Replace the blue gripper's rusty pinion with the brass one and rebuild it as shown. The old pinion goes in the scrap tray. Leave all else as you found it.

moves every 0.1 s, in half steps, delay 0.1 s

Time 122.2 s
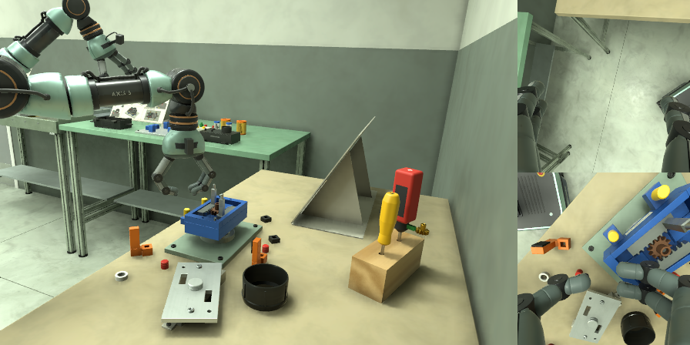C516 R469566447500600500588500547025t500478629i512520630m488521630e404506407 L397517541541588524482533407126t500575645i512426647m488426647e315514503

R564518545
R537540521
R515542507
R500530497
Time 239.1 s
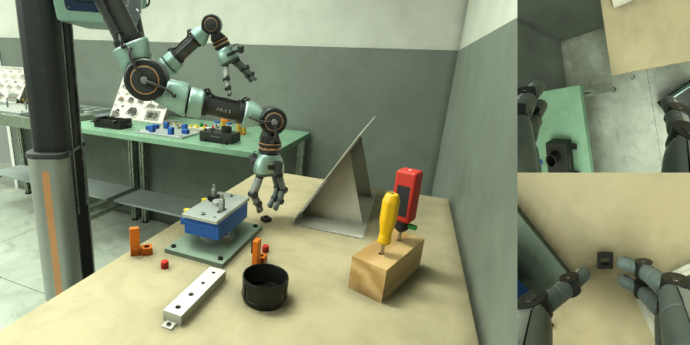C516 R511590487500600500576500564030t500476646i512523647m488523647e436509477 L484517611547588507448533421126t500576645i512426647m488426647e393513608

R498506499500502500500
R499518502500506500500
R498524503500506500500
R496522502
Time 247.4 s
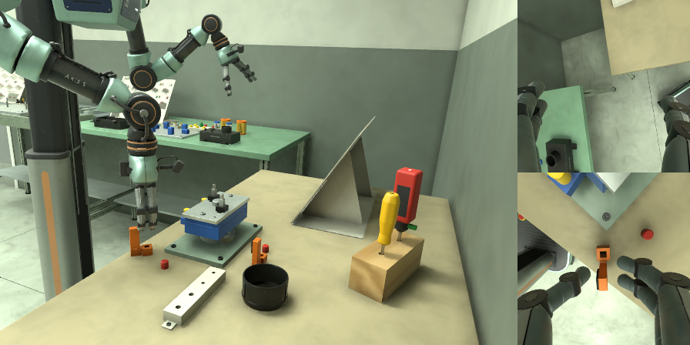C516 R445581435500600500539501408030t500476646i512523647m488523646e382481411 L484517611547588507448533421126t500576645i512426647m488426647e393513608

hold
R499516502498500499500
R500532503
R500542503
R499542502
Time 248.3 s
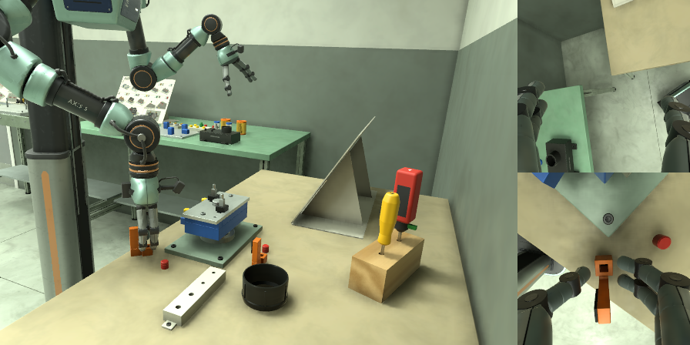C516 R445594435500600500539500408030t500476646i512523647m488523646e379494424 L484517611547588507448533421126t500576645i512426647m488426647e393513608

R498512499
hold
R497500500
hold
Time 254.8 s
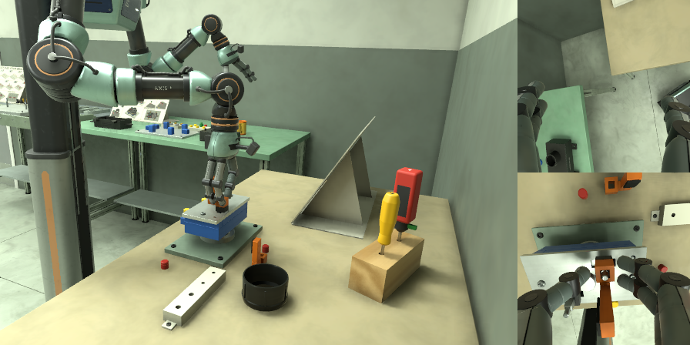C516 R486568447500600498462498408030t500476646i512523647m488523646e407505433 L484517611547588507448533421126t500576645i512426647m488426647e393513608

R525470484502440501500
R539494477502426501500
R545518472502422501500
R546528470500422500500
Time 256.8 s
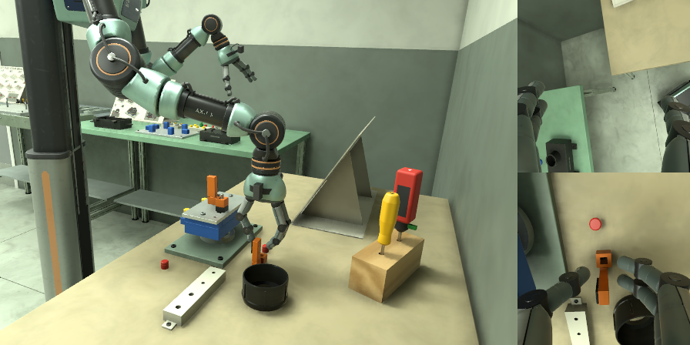C516 R508588431500600500593500464030t500476646i512523647m488523646e433503441 L484517611547588507448533421126t500576645i512426647m488426647e393513608

R497536500
R499528502
R499522502
R497512500
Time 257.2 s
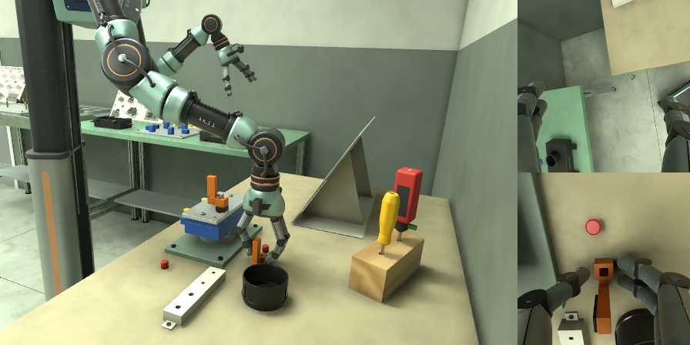C516 R509596432500600500593500464030t500476646i512523647m488523646e437503445 L484517611547588507448533421126t500576645i512426647m488426647e393513608

R497502500
hold
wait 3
R499496502
hold
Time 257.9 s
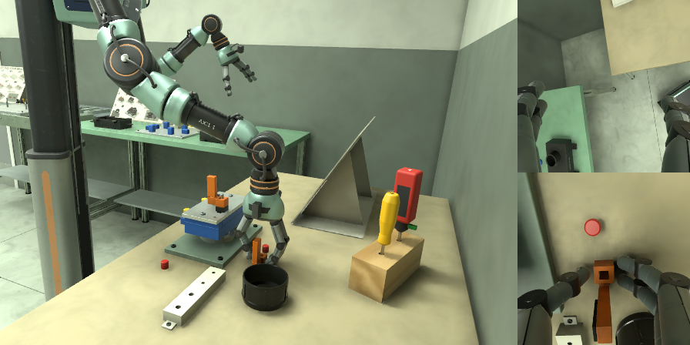C516 R508597432500600500593500464030t500476646i512523647m488523646e438503445 L484517611547588507448533421126t500576645i512426647m488426647e393513608

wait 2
Rt500505500i500494500m500495500
hold
Rt500506500i500494500
Rt500506500i500494499m500495500
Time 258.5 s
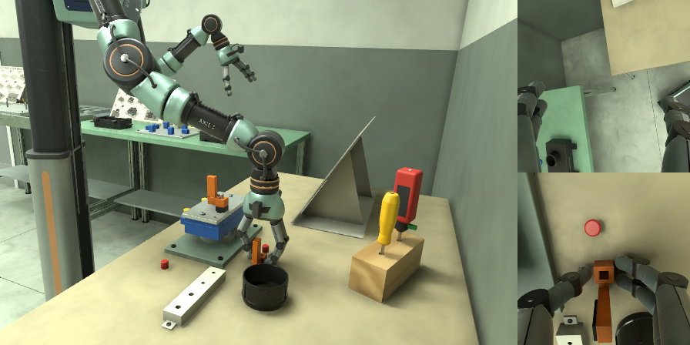C516 R509597432500600500593500464024t500479646i512520647m488520646e438503445 L484517611547588507448533421126t500576645i512426647m488426647e393513608

Rt500506500i500494499m500495500
Rt500500499i500499499m500498500
R497498500t500505498i500496499m500498499
Rt500509496i500493497m500495498
Rt500513495i500490497m500493497
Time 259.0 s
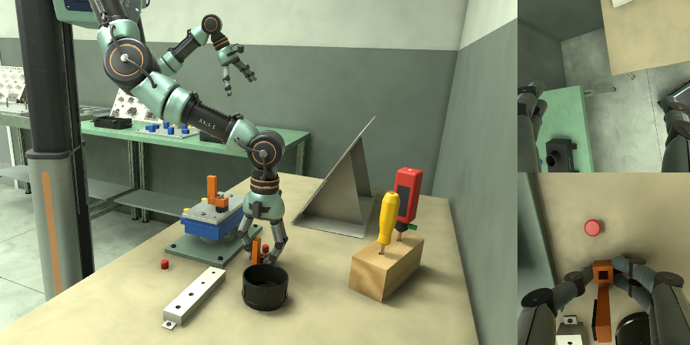C516 R509597432500600500593500464020t500481646i512517647m488517647e438503445 L484517611547588507448533421126t500576645i512426647m488426647e393513608

Rm500492497
hold
hold
R497486500
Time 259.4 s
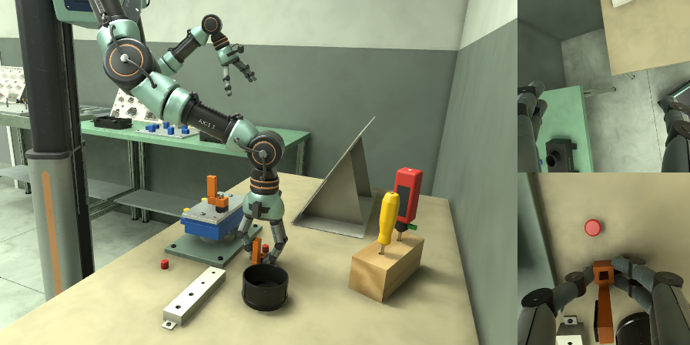C516 R508597432500600500593500464017t500483645i512517647m488517646e438503445 L484517611547588507448533421126t500576645i512426647m488426647e393513608

R499472502500496500500
R497456508500480500500
R495440516500462500500
R493420535500444500500
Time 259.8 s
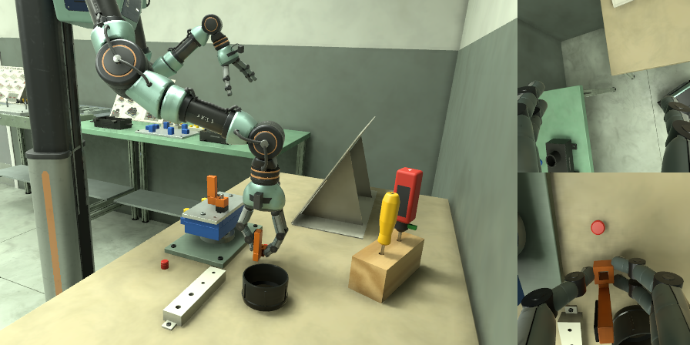C516 R508590433500600500596500473017t500483645i512517647m488517646e435503444 L484517611547588507448533421126t500576645i512426647m488426647e393513608

R486412553500432500500
R478410564500426500500
R470412571502424501500
R460420573502424501500
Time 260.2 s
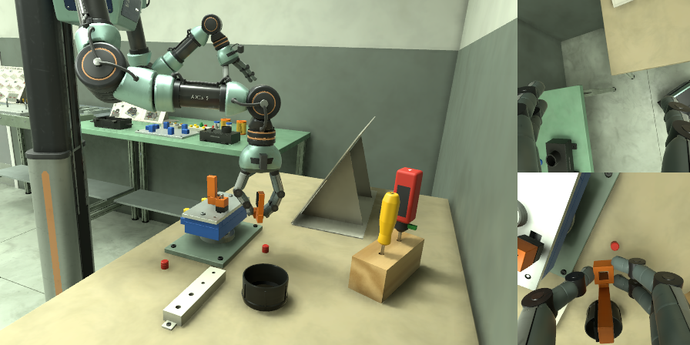C516 R505572444501600499597499523017t500483645i512517647m488517646e426505441 L484517611547588507448533421126t500576645i512426647m488426647e393513608

R449430572499424502500
R433440567499424502500
R422454558502428501500
R419472541502436501500
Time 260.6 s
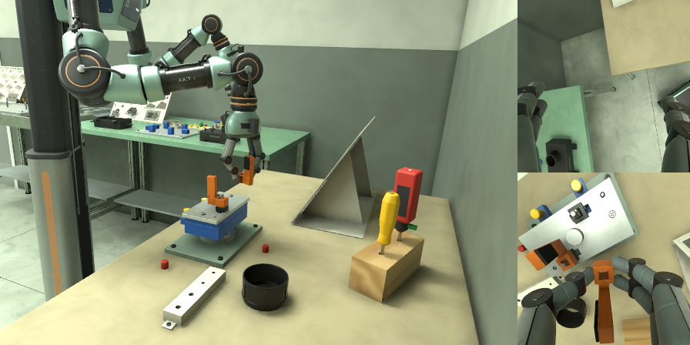C516 R493558458501600499570500571017t500483645i512517647m488517646e417509443 L484517611547588507448533421126t500576645i512426647m488426647e393513608

R423488526502444501500
R442500513500460503500
R462504503499474502500
R480504500500486500500
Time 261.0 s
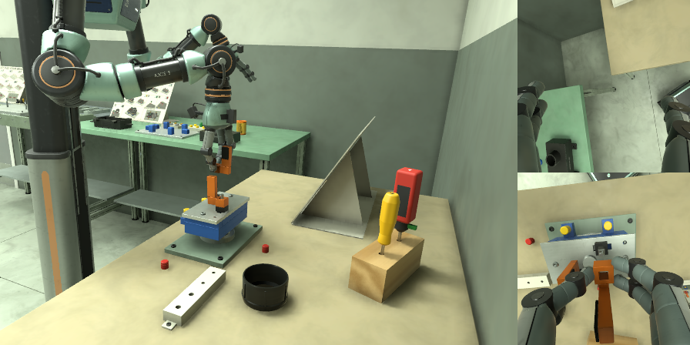C516 R479556464500600500540500592017t500483645i512517647m488517646e404509442 L483517611547588507448533421126t500576645i512426647m488426647e393513608

hold
hold
hold
R500514500501502498500
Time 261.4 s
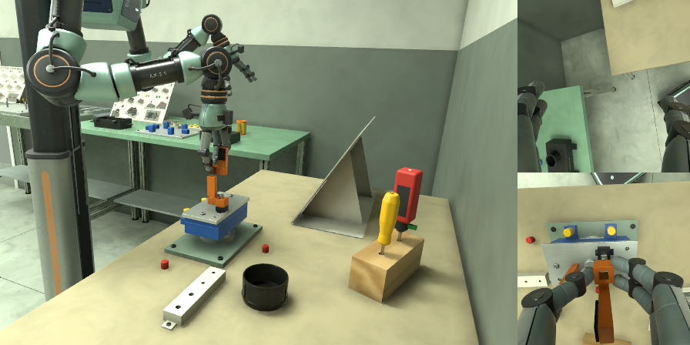C516 R478556464500600500536500593017t500483645i512517647m488517646e402509442 L484517611547588507448533421126t500576645i512426647m488426647e393513608

R501528498504504495500
R498530499
R498524499
R497520500
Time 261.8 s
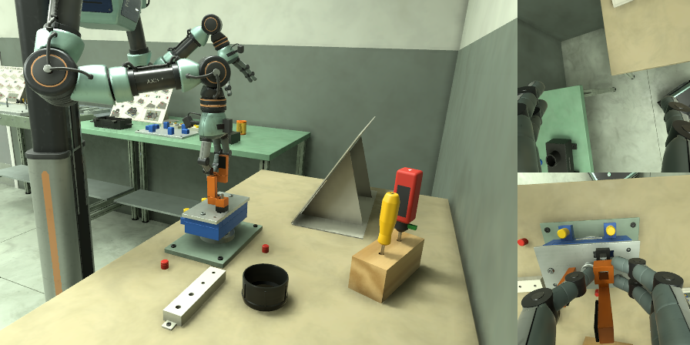C516 R478562463502600502538498593017t500483645i512517647m488517646e400509442 L484517611547588507448533421126t500576645i512426647m488426647e393513608

R499516502
R499518502
R497522500
R497524500
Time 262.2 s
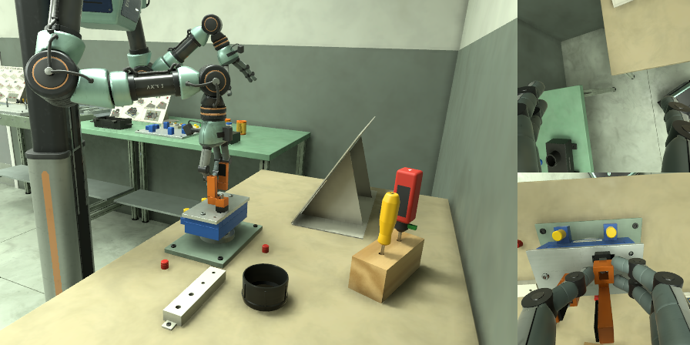C516 R478566463502600502538498593017t500483645i512517647m488517646e400510444 L484517611547588507448533421126t500576645i512426647m488426647e393513608

R497524500
R497514500
hold
hold
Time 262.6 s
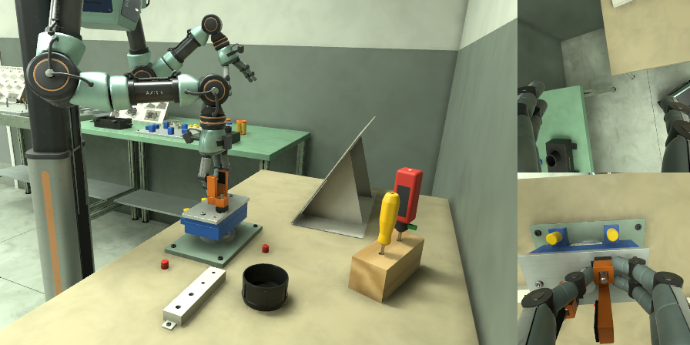C516 R478571463502600502538498593017t500483645i512517647m488517646e399511446 L484517611547588507448533421126t500576645i512426647m488426647e393513608

Rt500505498i500495498m500496498
Rt500499500i500499500m500499500
Rt500498500i500502500m500502500
Rt500498500i500503500m500503500
Rt500497500i500504500m500504500
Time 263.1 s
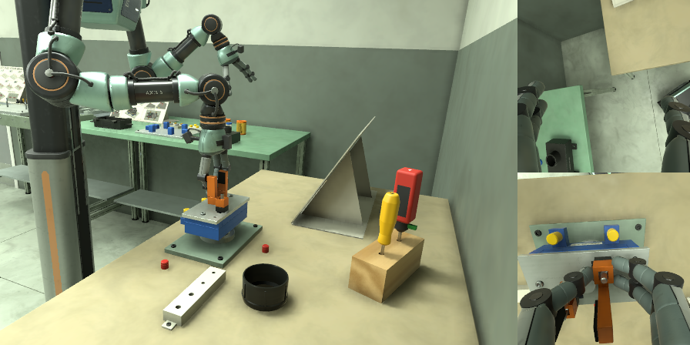C516 R478570463502600502538498593020t500481645i512517647m488518647e399510446 L484517611547588507448533421126t500576645i512426647m488426647e393513608

hold
Ri500503500
Rt500499500
R499488502t500499500
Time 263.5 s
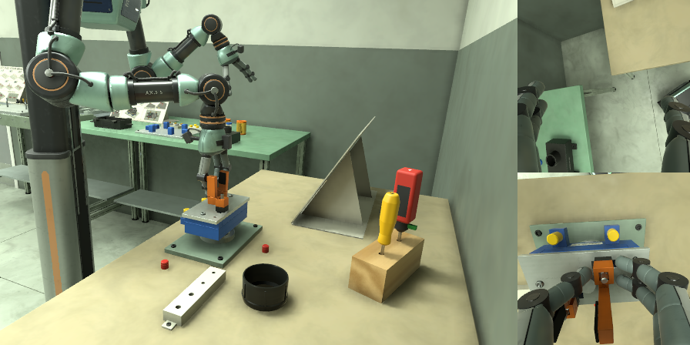C516 R478570463502600502538498593027t500478646i512521647m488522647e399510446 L484517611547588507448533421126t500576645i512426647m488426647e393513608

R499468502
R483456492500502500500
R454458481500506500500
R435474457500508500500
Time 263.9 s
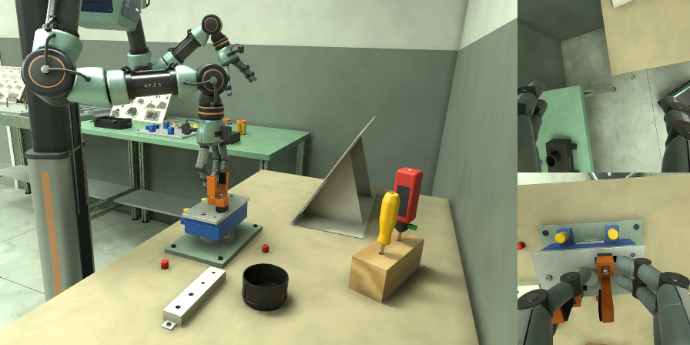C516 R476564462503600501539498592028t500477646i512522647m488522647e398509443 L484517611547588507448533421126t500576645i512426647m488426647e393513608

R431496426500512500500
R440518402499516502500
R452532389500518503500
R466544387500518503500
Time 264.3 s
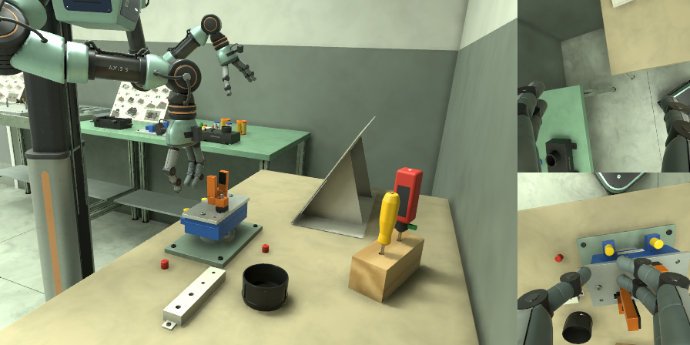C516 R462565446502600500547499588028t500477646i512522647m488522647e391492418 L483517611547588507448533421126t500576645i512426647m488426647e393513608

R479556394500518503500
R486564410499516502500
R489568433499512502500
R491566460499508502500
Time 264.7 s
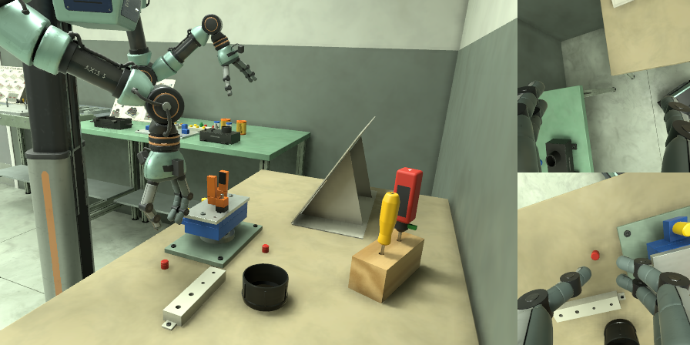C516 R459578424500600500558500581028t500477646i512522647m488522647e392478406 L484517611547588507448533421126t500576645i512426647m488426647e393513608

R495554481
R498534493
R498514499
hold
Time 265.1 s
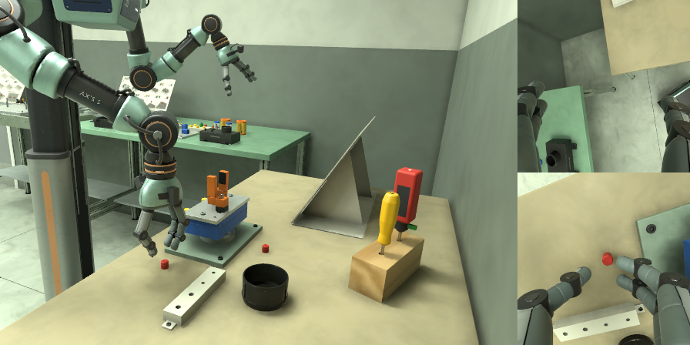C516 R458588420499600500560500580028t500477646i512522647m488522647e391487413 L484517611547588507448533421126t500576645i512426647m488426647e393513608

hold
R497498500
R498504503
R499516504
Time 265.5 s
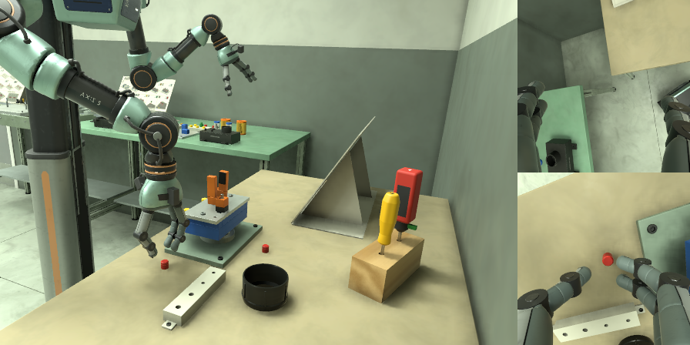C516 R458588420499600500560500580028t500477646i512522647m488522647e391487413 L484517611547588507448533421126t500576645i512426647m488426647e393513608

R499524504
R500524503
R498522503
R499520502
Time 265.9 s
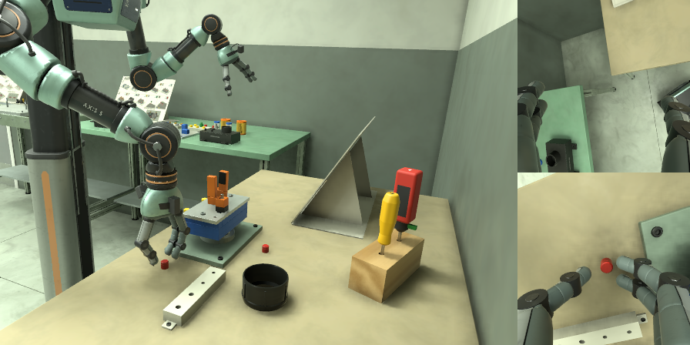C516 R458594421499600500560500580028t500477646i512522647m488522647e391492417 L484517611547588507448533421126t500576645i512426647m488426647e393513608

R497514500
R499506502
hold
hold
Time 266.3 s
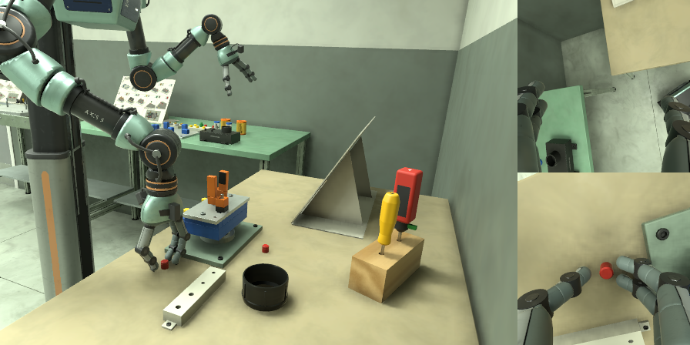C516 R458596421499600500560500580028t500477646i512522647m488522647e392494420 L484517611547588507448533421126t500576645i512426647m488426647e393513608

hold
Rt500505500i500494500m500495500
hold
Rt500505500i500494500m500495500
Rt500505500i500494500m500495500
Rt500505500i500494500m500495500
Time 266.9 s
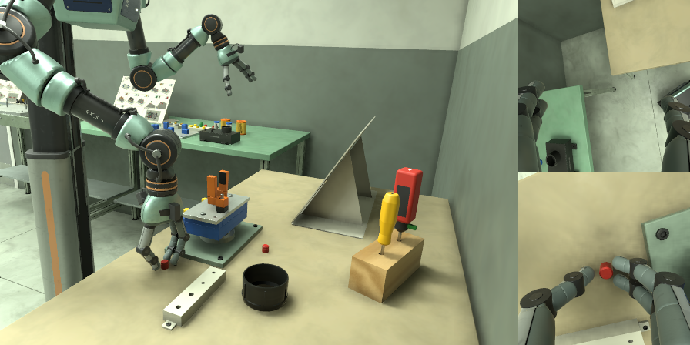C516 R458596421499600500560500580019t500482646i512517647m488518647e392494420 L484517611547588507448533421126t500576645i512426647m488426647e393513608

Rt500505500i500494500m500495500
Rt500505500i500494499m500495500
Rt500505500i500494499m500495500
Rt500501500i500498500m500499500
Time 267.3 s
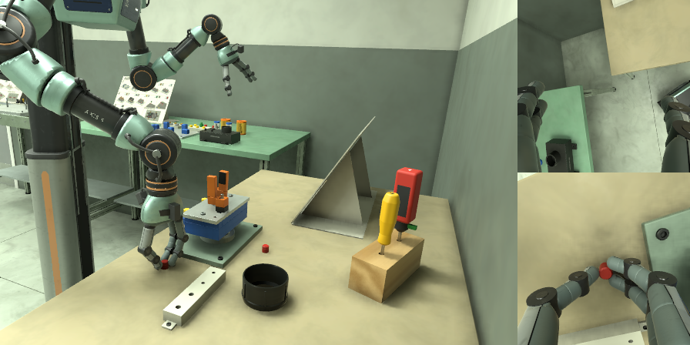C516 R458596421499600500560500580009t500486646i512511647m488513647e392494420 L484517611547588507448533421126t500576645i512426647m488426647e393513608

Rt500505497i500496498m500497498
Rt500509496i500493497m500494497
Rt500512495i500491496m500492497
Rt500510496m500492497
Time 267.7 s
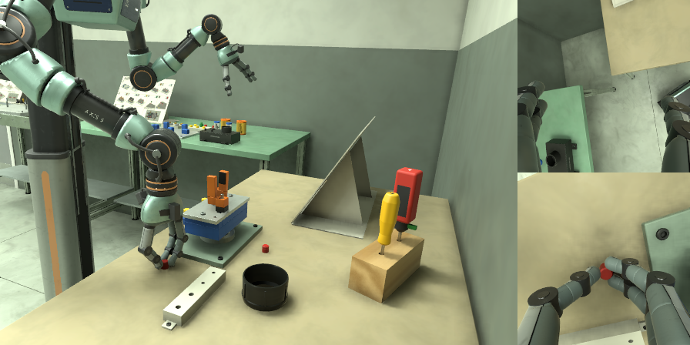C516 R458596421499600500560500580005t500488645i512509646m488512646e392494420 L484517611547588507448533421126t500576645i512426647m488426647e393513608

Rt500510496m500491497
Rm500491496
hold
hold
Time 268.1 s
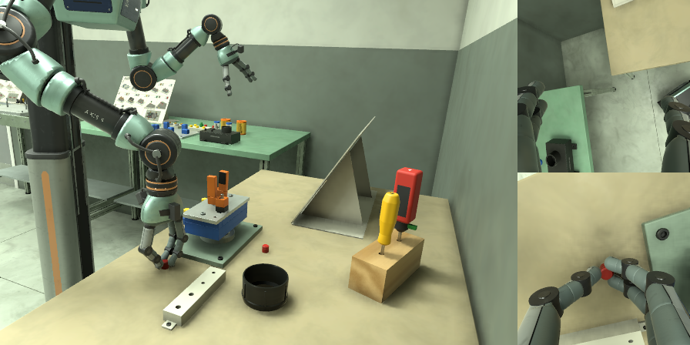C516 R458596421499600500560500580004t500489645i512509646m488511646e392494420 L484517611547588507448533421126t500576645i512426647m488426647e393513608

R497486500
R498472499
R503454500501504498500
R509436505500508500500
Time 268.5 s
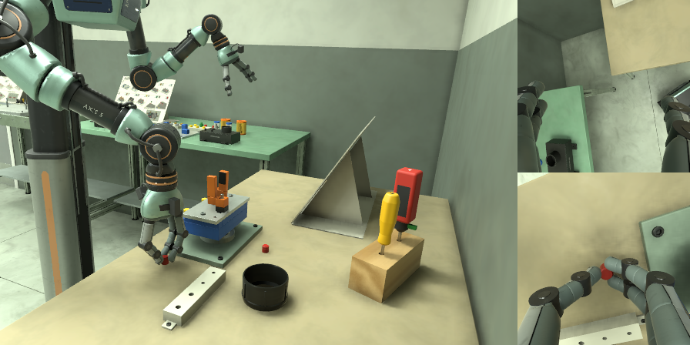C516 R458593421500600500560500580004t500489645i512509646m488511646e391492418 L484517611547588507448533421126t500576645i512426647m488426647e393513608

R527416514500512500500
R546402523500516500500
R559404538500516500500
R565412553500516500500
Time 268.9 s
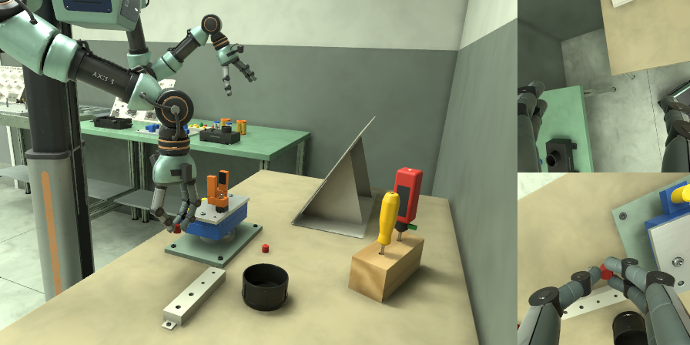C516 R468572425500600500569500573004t500489645i512509646m488511646e397481407 L484517611547588507448533421126t500576645i512426647m488426647e393513608

R563420565500516500500
R557428570500516500500
R547440570502514501500
R537456562500512500500
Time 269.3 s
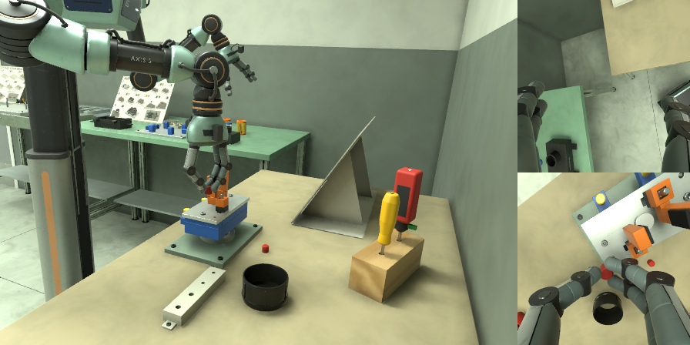C516 R479558438500600500576500565004t500489645i512509646m488511646e403488412 L484517611547588507448533421126t500576645i512426647m488426647e393513608

R526480548
R514502531500502500500
hold
R500502503
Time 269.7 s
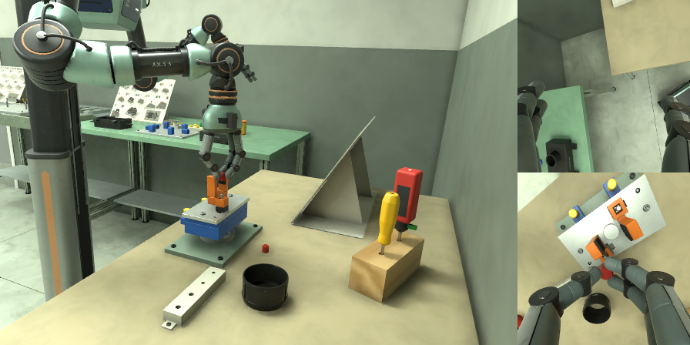C516 R485555447500600500579500562004t500489645i512509646m488511646e408498423 L484517611547588507448533421126t500576645i512426647m488426647e393513608

hold
hold
hold
hold
R496512499506500499500
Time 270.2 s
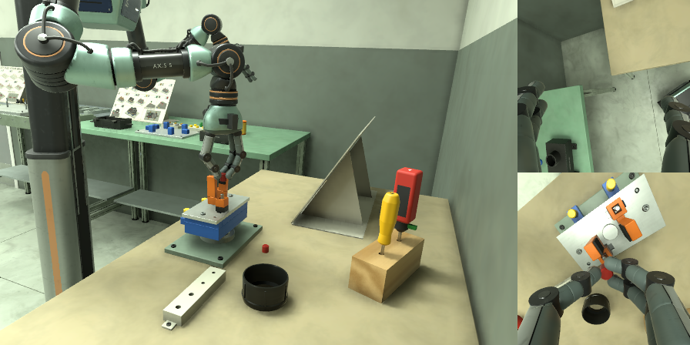C516 R485555447500600500579500562004t500489645i512509646m488511646e409499424 L484517611547588507448533421126t500576645i512426647m488426647e393513608

R495528496511500499500
R495532496510500500500
R496528499
R497518500
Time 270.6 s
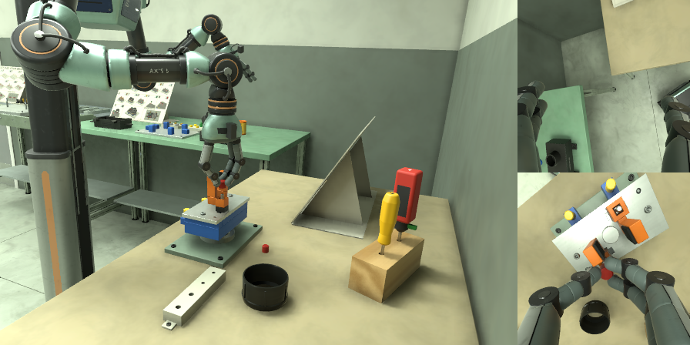C516 R484560446500600506579497562004t500489645i512509646m488511646e407498423 L484517611547588507448533421126t500576645i512426647m488426647e393513608

R499512502
R499514502
R496516502
R497510500
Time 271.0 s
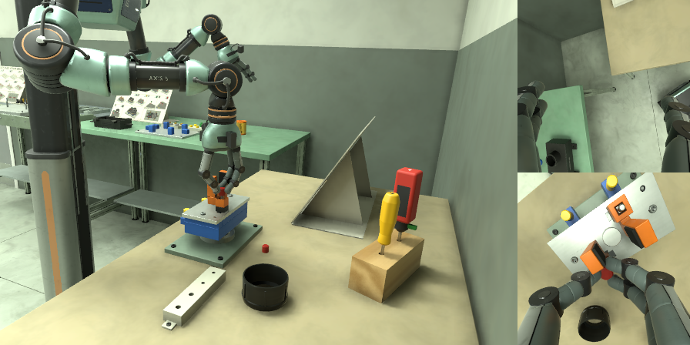C516 R484564446500600506579497562004t500489645i512509646m488511646e407500425 L484517611547588507448533421126t500576645i512426647m488426647e393513608

R497502500
hold
hold
Rt500515493i500489496m500487495
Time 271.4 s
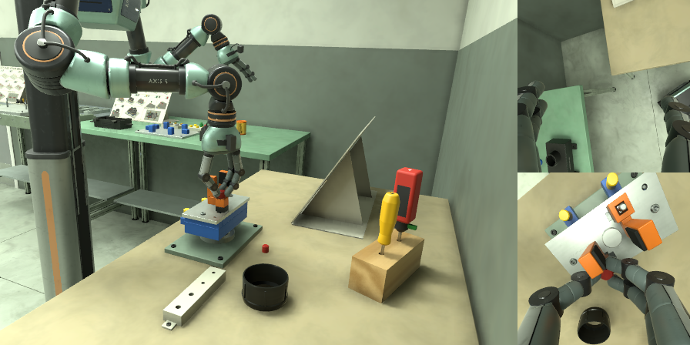C516 R484566446500600506579497562004t500489645i512509646m488511646e407501426 L484517611547588507448533421126t500576645i512426647m488426647e393513608

Rt500519490i500486494m500484493
R497506500t500520490
R497510500i500486494m500483493
R497514500
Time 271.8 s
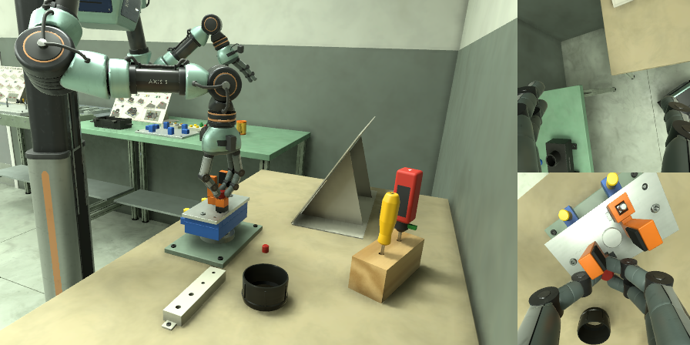C516 R484566446500600506579497562003t500490645i512508646m488511646e407501426 L484517611547588507448533421126t500576645i512426647m488426647e393513608

R497518500
R497518500
R497514500t500519490i500486493m500484493
R497506500
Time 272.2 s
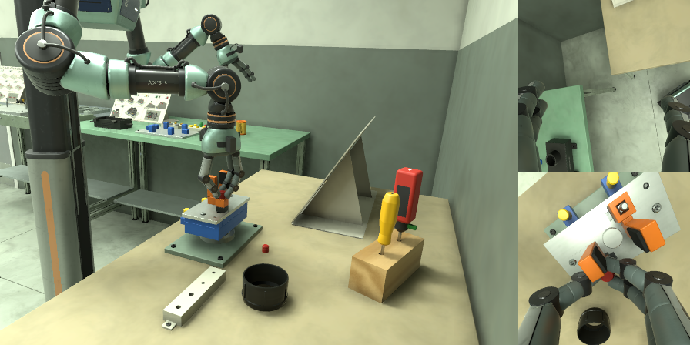C516 R484567446500600506579496562002t500490645i512506646m488511646e407501427 L483517611547588507448533421126t500576645i512426647m488426647e393513608

R497496500
R497488500
R497482500
hold
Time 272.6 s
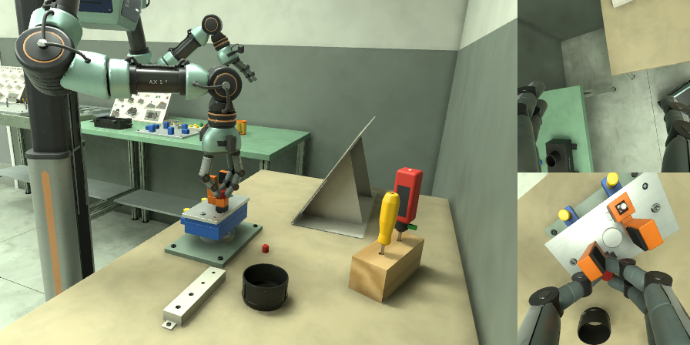C516 R484566446500600506579497562002t500490644i512506646m488512646e407501426 L484517611547588507448533421126t500576645i512426647m488426647e393513608

hold
Rt500514493i500490495m500487494
Rt500505498i500497499m500495499
R499490502t500499500i500501500m500501500
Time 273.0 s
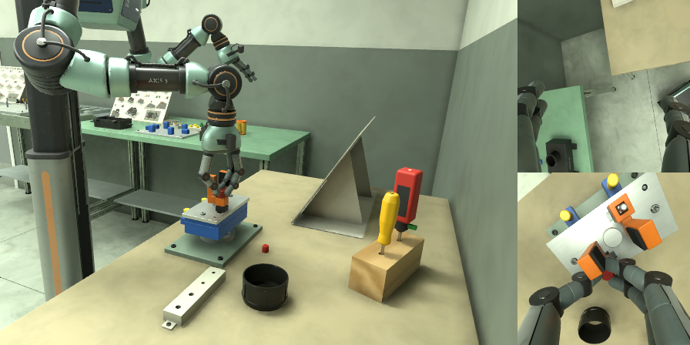C516 R484565446499600506579497562002t500490644i512506646m488512647e407500426 L484517611547588507448533421126t500576645i512426647m488426647e393513608

Rt500498500i500502500m500502500
Rt500497499i500503499m500503499
Rt500496499i500503499m500503499
Rt500494500i500509500m500505500
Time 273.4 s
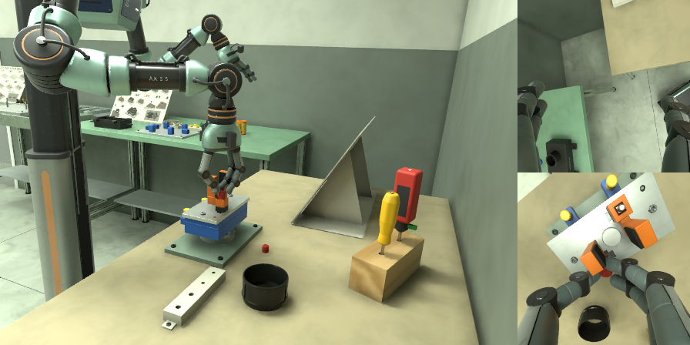C516 R484564446500600506579497562008t500487644i512509646m488515646e407500425 L484517611547588507448533421126t500576645i512426647m488426647e393513608

Rt500494501i500509501
hold
Rt500497501
R497494500
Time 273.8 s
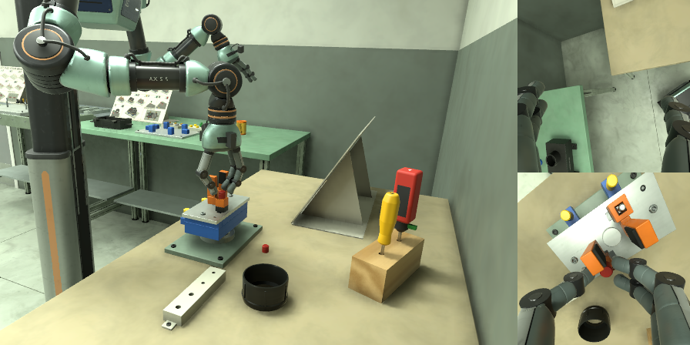C516 R484564446500600506579497562020t500481645i512517646m488519647e407500425 L484517611547588507448533421126t500576645i512426647m488426647e393513608

R497476500i500501500
R501460498500506500500
R520462490498532499500
R540478481498560499500
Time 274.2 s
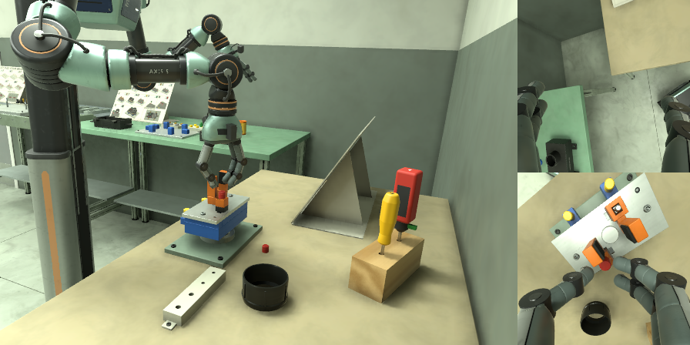C516 R485559446500600506581497558022t500480645i512518646m488519647e408498423 L484517611547588507448533421126t500576645i512426647m488426647e393513608

R556506480497574500500
R565532485497578500500
R565548492497578500500
R558554500496580502500
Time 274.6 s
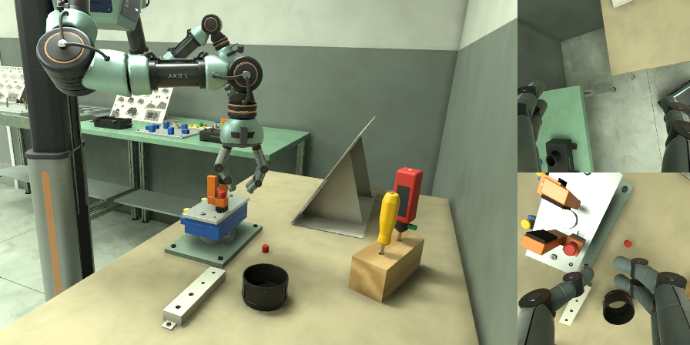C516 R500564442502600503600498500022t500480645i512519646m488519647e419502431 L484517611547588507448533421126t500576645i512426647m488426647e393513608

R548562507496580502500
R540568511497578500500
R525572510497576500500
R517572508499572502500
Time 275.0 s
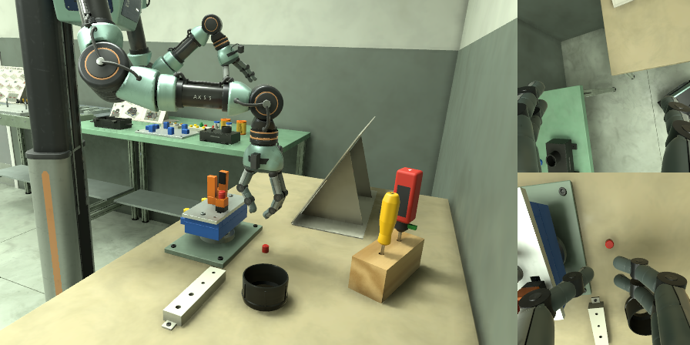C516 R509578443501600501583500445022t500480645i512519646m488519647e430506444 L484517611547588507448533421126t500576645i512426647m488426647e393513608

R506560505499556502500
R502544501497540500500
R499522502498520499500
hold
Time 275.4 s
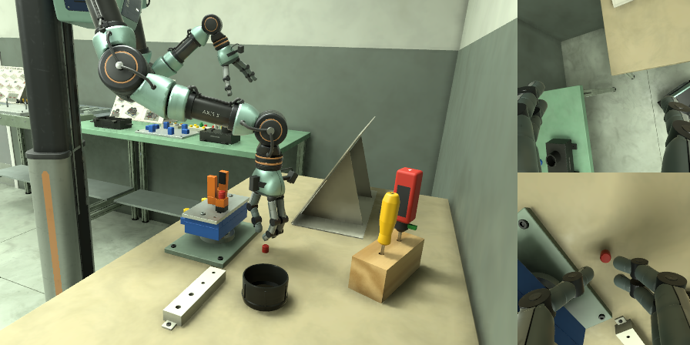C516 R510588444499600500563500422022t500480645i512519646m488519647e434506448 L484517611547588507448533421126t500576645i512426647m488426647e393513608

hold
R499506502500500500500
R502516504
R503524505
